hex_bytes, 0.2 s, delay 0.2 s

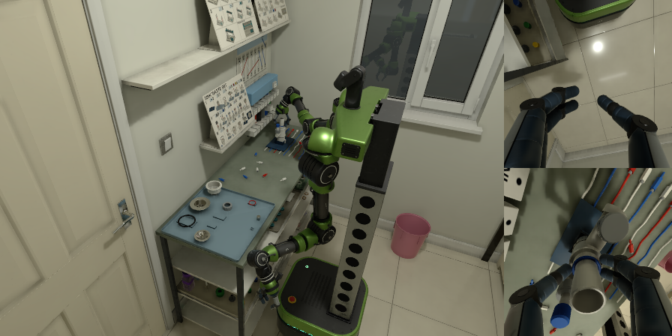R 210 1046 2100, 4 100 2, 99 -4 15, 40, tips 0 -32 145, 12 25 146, -12 24 146. L 74 1305 881, 0 100 0, 68 0 -73, 26, tips 0 22 146, 12 -21 146, -12 -21 146. Base. Camera 1980, 0 56 83, 100 0 0

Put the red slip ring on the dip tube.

80680C7B2800800800A4E800816800800800800800818800800800800800800800CB0800800800800800800800800800800800800
